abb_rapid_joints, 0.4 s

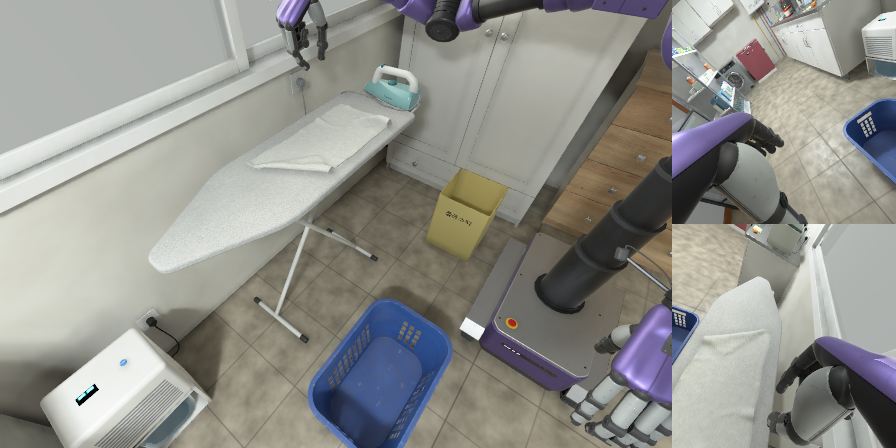R joints -16 62 66 76 56 -101 -22, 328 -1130 1137, -23 9 -97, 90 -36 -24, 21, tips 26 49 218, 35 115 220, 5 77 131, -18 70 115, -37 68 104. L joints 20 5 -49 100 -10 -85 49, 662 -5 792, 0 0 -100, -100 0 0, 168, tips 26 19 216, 37 -182 218, 7 -183 219, -22 -184 213, -49 -181 180. Torso joints 604. Camera 1195 -330 1591, -51 -42 -75, -62 78 -1
T_ROB_R: MoveAbsJ [-15.8,62.0,66.1,76.4,55.7,-100.9,-21.8], vmax, fine, tool0;
T_ROB_R: g_MoveTo 20.9;
T_ROB_R: Set_thumb [25.9,48.5,217.7];
T_ROB_R: Set_index [34.6,114.6,220.0];
T_ROB_R: Set_middle [5.1,76.6,130.5];
T_ROB_R: Set_ring [-17.6,70.1,115.4];
T_ROB_R: Set_little [-37.0,68.4,103.8];
T_ROB_L: MoveAbsJ [20.4,4.9,-48.6,100.2,-10.2,-84.7,48.9], vmax, fine, tool0;
T_ROB_L: g_MoveTo 168.0;
T_ROB_L: Set_thumb [26.3,18.5,216.2];
T_ROB_L: Set_index [36.9,-182.4,218.3];
T_ROB_L: Set_middle [7.0,-183.0,219.2];
T_ROB_L: Set_ring [-21.9,-183.9,212.8];
T_ROB_L: Set_little [-49.0,-180.8,180.0];
Set_torso [603.7];

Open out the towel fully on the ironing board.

T_ROB_R: MoveAbsJ [-15.4,59.6,63.0,80.7,58.0,-98.5,-21.5], vmax, fine, tool0;
T_ROB_R: g_MoveTo 21.0;
T_ROB_R: Set_thumb [26.0,47.7,217.5];
T_ROB_R: Set_index [35.3,115.5,220.0];
T_ROB_R: Set_middle [3.2,76.5,130.5];
T_ROB_R: Set_ring [-17.6,69.8,115.1];
T_ROB_R: Set_little [-36.9,68.1,103.6];
T_ROB_L: MoveAbsJ [20.5,4.9,-48.5,100.2,-10.1,-84.7,48.9], vmax, fine, tool0;
T_ROB_L: Set_index [36.9,-182.3,218.3];
T_ROB_L: Set_middle [7.0,-182.9,219.3];
Set_torso [602.6];
